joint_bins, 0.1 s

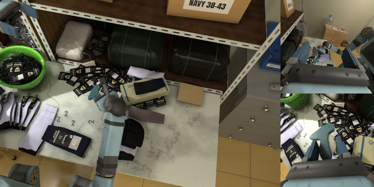R joints 6 5 0 110 -139 81 -44, 563 -211 166, 48 59 -65, 77 -63 0, 51. L joints 71 32 -60 91 -37 54 -56, 609 31 537, -21 -98 -7, -97 20 12, 94. Torso joints 360. Camera 110 -441 1170, 45 5 -89, 20 -98 4

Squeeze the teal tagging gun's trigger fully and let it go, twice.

130 130 135 125 126 125 131 134 128 128 128 128 128 128 128 255 129
